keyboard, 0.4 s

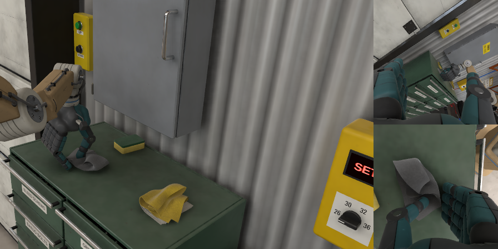R -320 607 1063, 0 100 0, -79 0 -61, 34, tips 0 -32 180, 43 28 183, 14 28 183, -14 28 183, -43 28 183. L -848 534 1086, 89 3 46, 25 -87 -43, 156, tips 0 96 180, 43 -93 184, 14 -93 184, -14 -93 184, -43 -93 184. Camera 634, 4 40 92, 100 -9 0

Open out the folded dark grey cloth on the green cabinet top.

R> a3 f1 s2 j1 x18 thumb 0 11 -3 index 0 -5 -1 middle 0 -5 -1 ring 0 -5 -1 little 0 -5 -1
